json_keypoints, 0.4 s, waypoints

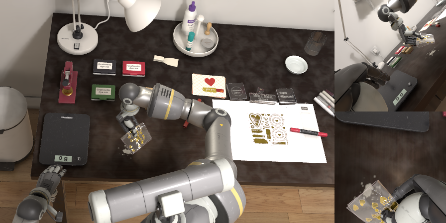R 568 -300 830, -68 -4 -73, 73 5 -69, 0, tips 13 36 103, 18 47 105, 4 47 104, -11 43 102, -23 44 92. L 580 41 884, 18 -33 -93, -44 82 -37, 81, tips 13 10 103, 18 -89 104, 3 -89 105, -11 -90 102, -24 -88 86. Camera -20 426 2360, 31 -48 -82, -72 -68 12
{"right": {"points": [649.7, -294.7, 917.3, 560.3, -300.2, 836.8, 574.8, -299.1, 823.1], "thumb": [13.4, 35.9, 103.0], "index": [17.8, 46.7, 105.3], "middle": [3.6, 47.1, 104.5], "ring": [-10.6, 42.9, 102.2], "little": [-23.0, 43.8, 92.0]}, "left": {"points": [558.4, 80.1, 995.2, 557.6, 81.9, 865.1, 601.5, -0.5, 902.5], "thumb": [12.6, 10.3, 103.3], "index": [17.7, -89.0, 104.3], "middle": [3.4, -89.5, 105.3], "ring": [-10.5, -90.1, 102.1], "little": [-23.6, -87.9, 85.7]}}

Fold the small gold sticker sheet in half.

{"right": {"points": [654.6, -309.2, 908.6, 558.2, -300.1, 837.0, 571.7, -301.3, 821.6], "thumb": [13.4, 41.1, 100.9], "index": [17.3, 41.4, 103.2], "middle": [3.6, 46.5, 104.4], "ring": [-10.5, 42.0, 101.9], "little": [-22.9, 44.1, 92.0]}, "left": {"points": [558.5, 80.1, 994.9, 557.7, 81.9, 864.8, 601.6, -0.5, 902.3]}}
